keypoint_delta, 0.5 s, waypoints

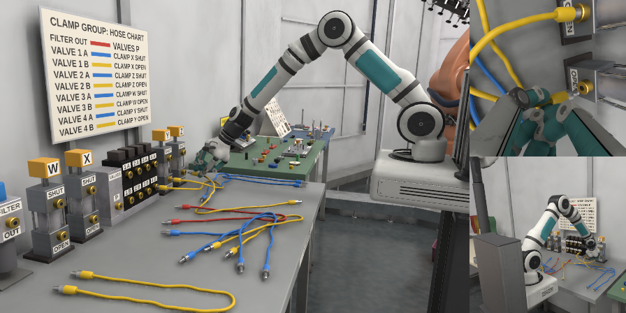R -120 337 1244, -58 81 8, -11 -17 98, 15, tips 0 -10 147, -20 7 93, 16 21 146, -6 8 147, 12 4 124. Base. Camera 393, 0 22 98, 100 -1 0

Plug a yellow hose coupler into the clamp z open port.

R495500506499498505500504476t500505497i500500501m500500500r503497497l500500500 B500500500
